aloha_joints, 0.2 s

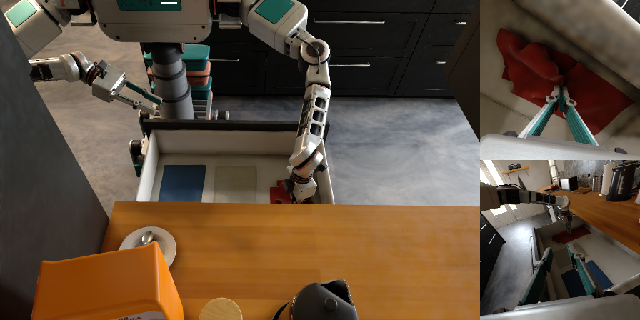R joints 61 46 -70 134 -129 39 3, 431 31 1035, 23 90 -36, 97 -26 -2, 36. L joints 77 49 -99 61 114 -81 -34, 619 502 743, -1 0 -100, 94 34 -1, 2. Torso joints 286. Camera 1275 317 1791, -63 -1 -77, -1 100 0
[1.348, 0.848, -1.732, 1.066, 1.995, -1.412, -0.593, 0.01, 1.067, 0.800, -1.229, 2.336, -2.256, 0.687, 0.056, 0.25, 0.286]

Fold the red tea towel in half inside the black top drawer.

[1.351, 0.850, -1.732, 1.070, 1.996, -1.415, -0.590, 0.15, 1.067, 0.800, -1.229, 2.335, -2.255, 0.687, 0.056, 0.25, 0.286]
